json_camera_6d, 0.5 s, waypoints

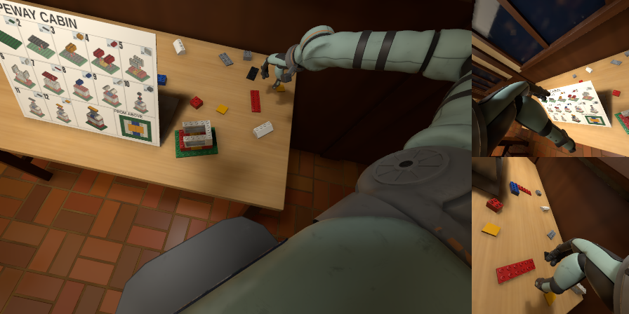R 108 -243 649, -10 41 91, -54 -79 30, 35, tips 13 16 104, 18 63 105, 3 63 105. L -200 -195 178, -10 42 90, 49 81 -32, 81, tips 13 10 103, 18 -89 104, 3 -90 105. Base. Head -30 55. Camera 1278, 10 -42 -90
{"right": {"position": [0.108, -0.243, 0.649], "rotation": [-0.834, 0.461, -0.302, -0.542, -0.786, 0.298], "gripper": 0.035, "thumb": [0.013, 0.016, 0.104], "index": [0.018, 0.063, 0.105], "middle": [0.003, 0.063, 0.105]}, "left": {"position": [-0.200, -0.195, 0.178], "rotation": [0.865, -0.411, 0.287, 0.491, 0.811, -0.318], "gripper": 0.081, "thumb": [0.013, 0.010, 0.103], "index": [0.018, -0.089, 0.104], "middle": [0.003, -0.090, 0.105]}, "base": [0.000, 0.000, 0.000], "head": [-0.524, 0.960]}

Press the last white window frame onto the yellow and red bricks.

{"right": {"position": [0.104, -0.242, 0.647], "rotation": [-0.835, 0.462, -0.300, -0.542, -0.786, 0.298], "gripper": 0.036, "thumb": [0.013, 0.015, 0.104], "index": [0.018, 0.063, 0.105], "middle": [0.003, 0.064, 0.105]}, "left": {"position": [-0.205, -0.194, 0.177], "rotation": [0.866, -0.413, 0.284, 0.491, 0.811, -0.319], "gripper": 0.081, "thumb": [0.013, 0.010, 0.103], "index": [0.018, -0.089, 0.104], "middle": [0.003, -0.090, 0.105]}, "base": [-0.004, -0.027, 0.030], "head": [-0.522, 0.959]}
